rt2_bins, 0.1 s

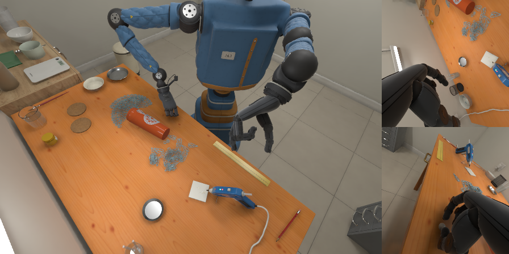R 295 -338 6, 0 0 -100, 91 41 0, 5, tips 17 31 108, 25 62 109, 6 44 75, -13 40 66. L 723 -97 381, 74 5 -67, 19 94 29, 46, tips 17 -4 123, 27 -88 125, 6 -44 74, -13 -40 66. Camera 958 -276 789, -59 5 -81, 1 100 5

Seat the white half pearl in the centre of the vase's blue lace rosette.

0 128 128 127 128 128 128 241 128 128 128 128 128 128 128 128 128 128 128 128 128 128 128 128 128 128 132 128 128 128 128 128 128 128 128 128 128 128 128
